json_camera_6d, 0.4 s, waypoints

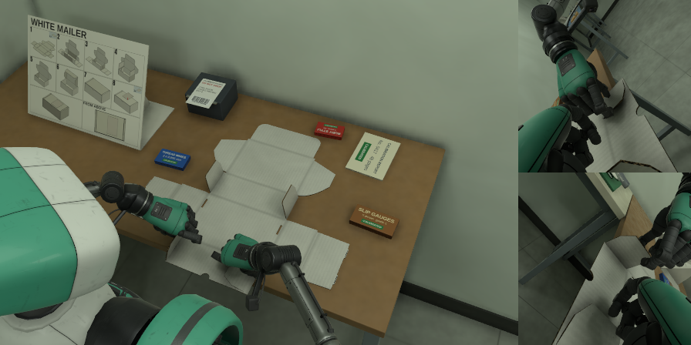R -49 226 1241, 4 42 91, -91 -36 21, 28, tips 16 17 107, 16 76 108, 6 44 74, -10 40 66, -21 39 60. L -174 158 1250, 28 49 82, -89 -18 41, 27, tips 16 -18 106, 16 -76 108, 6 -43 74, -10 -40 66, -22 -39 60. Base. Camera 1094, -6 -65 -76
{"right": {"position": [-0.049, 0.226, 1.241], "rotation": [-0.415, 0.835, -0.362, -0.909, -0.361, 0.209], "gripper": 0.028, "thumb": [0.016, 0.017, 0.107], "index": [0.016, 0.076, 0.108], "middle": [0.006, 0.044, 0.074], "ring": [-0.010, 0.040, 0.066], "little": [-0.021, 0.039, 0.060]}, "left": {"position": [-0.174, 0.158, 1.250], "rotation": [-0.351, 0.853, -0.387, -0.893, -0.180, 0.412], "gripper": 0.027, "thumb": [0.016, -0.018, 0.106], "index": [0.016, -0.076, 0.108], "middle": [0.006, -0.043, 0.074], "ring": [-0.010, -0.040, 0.066], "little": [-0.022, -0.039, 0.060]}, "base": [0.000, 0.000, 0.000]}

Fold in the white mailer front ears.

{"right": {"position": [-0.046, 0.230, 1.245], "rotation": [-0.415, 0.834, -0.363, -0.909, -0.362, 0.205], "gripper": 0.031, "thumb": [0.017, 0.012, 0.107], "index": [0.016, 0.076, 0.108], "middle": [0.006, 0.043, 0.075], "ring": [-0.010, 0.040, 0.066], "little": [-0.021, 0.039, 0.059]}, "left": {"position": [-0.156, 0.182, 1.269], "rotation": [-0.350, 0.853, -0.387, -0.893, -0.180, 0.412], "gripper": 0.027, "thumb": [0.016, -0.018, 0.106], "index": [0.016, -0.076, 0.107], "middle": [0.006, -0.044, 0.074], "ring": [-0.010, -0.040, 0.066], "little": [-0.021, -0.039, 0.060]}, "base": [0.000, 0.000, 0.000]}
